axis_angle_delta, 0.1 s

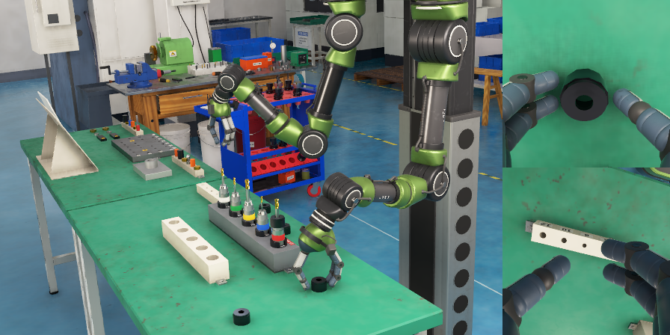R 424 -474 202, 0 0 -100, -34 94 0, 26, tips 0 -22 145, 12 21 147, -12 21 146. L 526 305 21, 0 0 -100, 98 -17 0, 46, tips 0 32 146, 12 -31 147, -12 -31 147. Base. Camera 1300 1588 781, -41 -86 -29, -89 45 -6

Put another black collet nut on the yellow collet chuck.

right position: 0.0 0.0 0.0; gripper: 2.7; index: 0.0 0.0 0.0; middle: 0.0 0.0 0.0
left position: 0.0 0.0 0.0; gripper: 3.7; thumb: 0.0 -0.5 0.0; index: 0.0 0.4 0.0; middle: 0.0 0.5 0.0
base: 0.0 0.0 0.0
